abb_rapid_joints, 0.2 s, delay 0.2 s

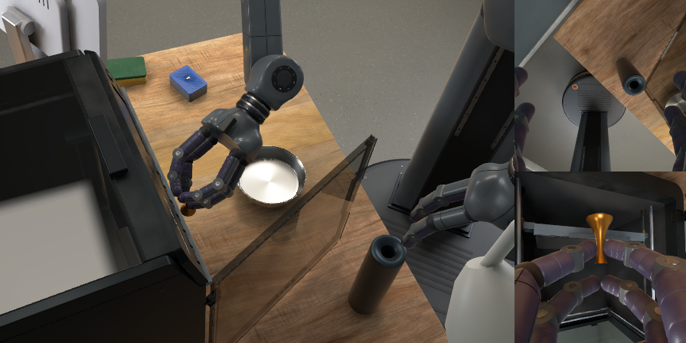R joints 52 100 -104 121 -37 -43 40, 560 -495 944, 86 -26 -44, 29 96 0, 5, tips 22 -11 176, 22 13 177, -22 9 175, -22 -9 175. L joints 87 20 -72 80 -96 106 -32, 594 -39 1159, 0 0 -100, 0 -100 0, 151, tips 22 88 176, 22 -88 176, -22 -88 176, -22 88 176. Torso joints 705. Camera 1107 -204 1907, -55 -17 -82, -39 92 7
T_ROB_R: MoveAbsJ [52.4,100.0,-103.9,121.2,-36.6,-43.3,40.1], vmax, fine, tool0;
T_ROB_R: g_MoveTo 5.2;
T_ROB_R: Set_thumb [22.1,-11.3,176.2];
T_ROB_R: Set_index [22.1,13.0,176.9];
T_ROB_R: Set_middle [-22.1,9.3,175.2];
T_ROB_R: Set_ring [-22.1,-9.3,175.2];
T_ROB_L: MoveAbsJ [87.3,20.3,-72.2,79.9,-95.6,106.2,-31.6], vmax, fine, tool0;
T_ROB_L: g_MoveTo 151.3;
T_ROB_L: Set_thumb [22.1,87.6,175.9];
T_ROB_L: Set_index [22.1,-87.7,175.8];
T_ROB_L: Set_middle [-22.1,-87.7,175.8];
T_ROB_L: Set_ring [-22.1,87.7,175.8];
Set_torso [705.5];

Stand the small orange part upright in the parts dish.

T_ROB_R: MoveAbsJ [46.7,102.9,-110.2,125.6,-51.5,-49.4,49.3], vmax, fine, tool0;
T_ROB_R: g_MoveTo 0.0;
T_ROB_R: Set_thumb [22.1,-8.9,175.3];
T_ROB_R: Set_index [22.1,9.2,174.8];
T_ROB_R: Set_middle [-22.1,9.2,175.1];
T_ROB_R: Set_ring [-22.1,-9.2,175.1];
T_ROB_L: MoveAbsJ [87.3,20.3,-72.2,79.9,-95.6,106.2,-31.5], vmax, fine, tool0;
